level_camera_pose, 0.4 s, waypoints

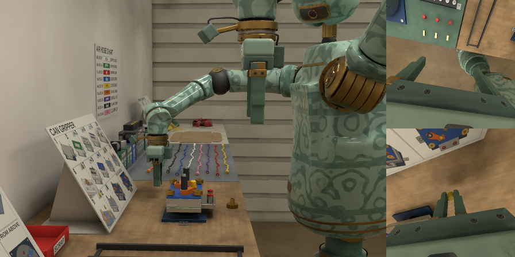R -112 330 1321, 0 100 -1, 12 1 99, 15. L 106 59 721, 0 100 0, 8 0 100, 110. Base. Camera 384, 0 12 99, 100 0 0
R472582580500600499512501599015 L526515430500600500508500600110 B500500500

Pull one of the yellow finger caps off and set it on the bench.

R471592583499600500512500599000
